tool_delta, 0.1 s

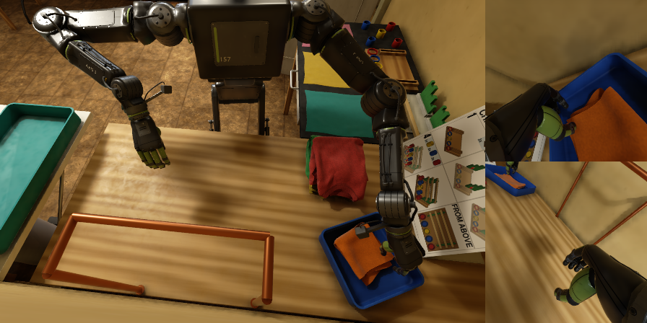R -252 659 423, 11 99 -5, 33 -9 -94, 50, tips 15 14 124, 21 79 125, 4 80 125, -13 80 121, -27 82 110. L 434 757 117, 14 99 -1, -42 7 90, 19, tips 15 -23 124, 15 -70 125, 7 -44 74, -10 -40 66, -22 -40 59. Base. Camera 812, 0 86 52, 100 0 0

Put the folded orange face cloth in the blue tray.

R501501500500500500500t500500500i500500500r500500500l500500500 L507510500500500500499t500500500i499500500m500500500r500500499l500500500 B507509500
